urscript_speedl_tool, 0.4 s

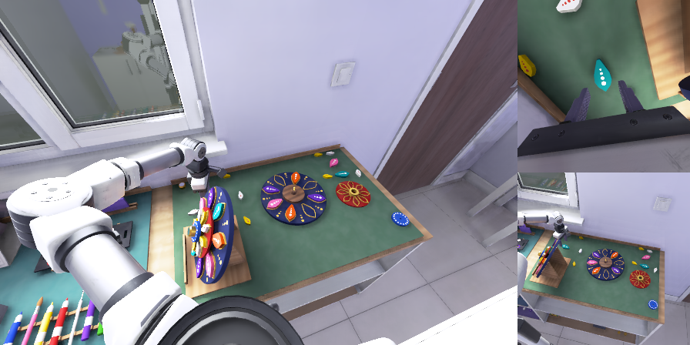R -207 624 505, 0 100 1, 6 1 -100, 52. Base. Camera 1438, 0 71 71, 100 0 0

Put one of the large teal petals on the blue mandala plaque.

speedl(in_tool([0.006, 0.000, 0.064, 0.00, 0.00, 0.02]), a=5)
rq_move(149)
set_base([0.000, 0.000, 0.000])
